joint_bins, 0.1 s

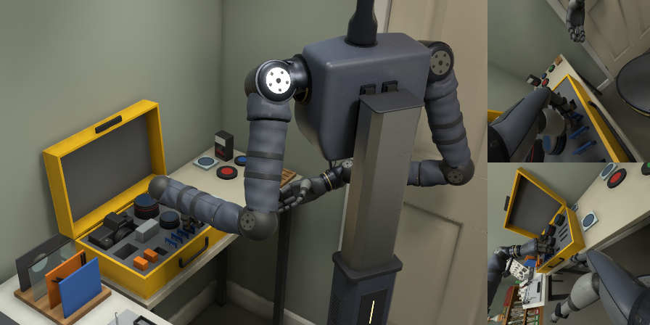R joints -18 20 -45 105 73 -37 27, 174 112 161, -51 86 -9, 78 42 -46, 96, tips 15 -12 123, 21 106 124, 4 106 125, -13 107 122, -28 104 102. L joints -34 14 38 107 70 -81 -97, 234 386 102, 14 2 -99, -50 86 -5, 0, tips 15 -40 125, 23 -54 125, 6 -53 125, -10 -43 56, -22 -42 51. Torso joints 880. Base. Camera -1264 837 1290, 79 -32 -53, -36 -93 3

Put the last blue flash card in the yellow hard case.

128 128 128 128 128 128 128 255 128 128 128 128 128 128 128 128 128 128 128 128 128 128 128 130 130 127 124 129 127 129 1 128 128 128 128 128 128 128 128 128 128 128 128 128 128 128 128 128 128 128
